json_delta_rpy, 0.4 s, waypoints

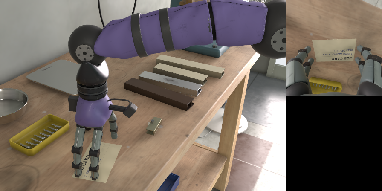R 374 -616 906, 0 0 -100, 95 32 0, 120, tips 18 -69 147, 18 68 147, -18 68 147, -18 -68 147. Camera 814 -235 1390, -74 -44 -51, -52 85 1

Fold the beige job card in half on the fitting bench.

{"arm": {"position": {"x": 0.3, "y": 0.7, "z": -13.6}, "thumb": {"thumb_x": 0.0, "thumb_y": 0.2, "thumb_z": 0.2}, "index": {"index_x": 0.0, "index_y": 0.4, "index_z": -0.1}, "middle": {"middle_x": 0.0, "middle_y": 0.4, "middle_z": -0.1}, "ring": {"ring_x": 0.0, "ring_y": -0.4, "ring_z": -0.1}}}
